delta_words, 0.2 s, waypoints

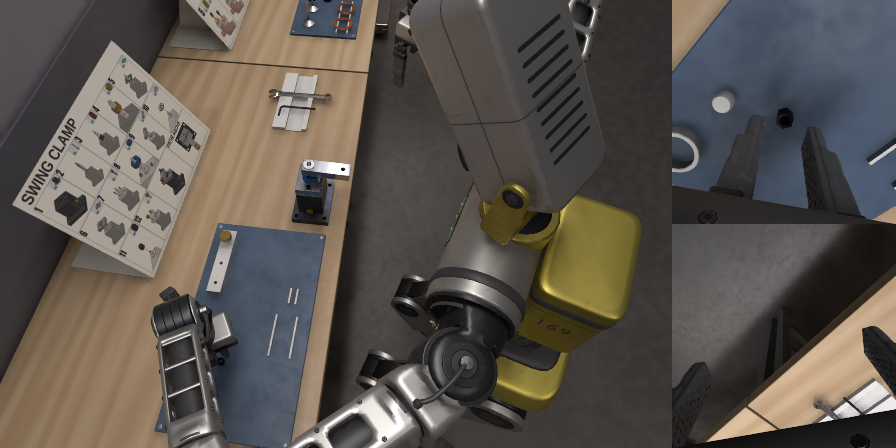R 150 664 765, 0 100 0, -65 0 -76, 110. L -246 851 214, 0 100 0, 91 0 41, 29. Base. Camera 898, -2 87 50, 100 2 0

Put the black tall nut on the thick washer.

L right 1 down 21 near 1 tipaway 0 B500500500
